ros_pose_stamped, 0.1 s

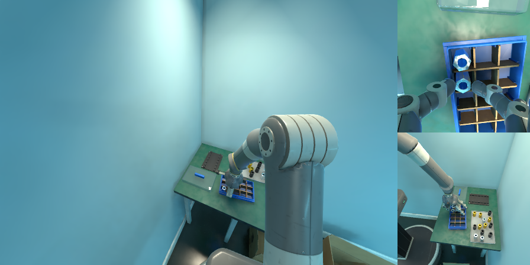R 493 135 862, 6 -2 -100, 100 -8 6, 24, tips 0 -25 175, 30 108 171, 0 22 177, -30 96 177. Base. Camera 22 184 1637, 75 25 -62, 32 -95 0
pose: {position: {x: 0.4926, y: 0.1349, z: 0.8619}, orientation: {x: 0.734, y: 0.678, z: 0.017, w: 0.026}}
gripper: {position: 0.0240}
thumb: {thumb_x: 0.0000, thumb_y: -0.0248, thumb_z: 0.1755}
index: {index_x: 0.0303, index_y: 0.1077, index_z: 0.1705}
middle: {middle_x: 0.0000, middle_y: 0.0225, middle_z: 0.1774}
ring: {ring_x: -0.0303, ring_y: 0.0961, ring_z: 0.1774}
base: {forward: 0.0000, left: 0.0000, turn_left: 0.000}

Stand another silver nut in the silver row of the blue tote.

pose: {position: {x: 0.4927, y: 0.1348, z: 0.8617}, orientation: {x: 0.734, y: 0.678, z: 0.017, w: 0.026}}
gripper: {position: 0.0261}
thumb: {thumb_x: 0.0000, thumb_y: -0.0264, thumb_z: 0.1754}
index: {index_x: 0.0303, index_y: 0.1079, index_z: 0.1707}
middle: {middle_x: 0.0000, middle_y: 0.0228, middle_z: 0.1774}
ring: {ring_x: -0.0303, ring_y: 0.1000, ring_z: 0.1752}
base: {forward: 0.0002, left: 0.0000, turn_left: 0.000}
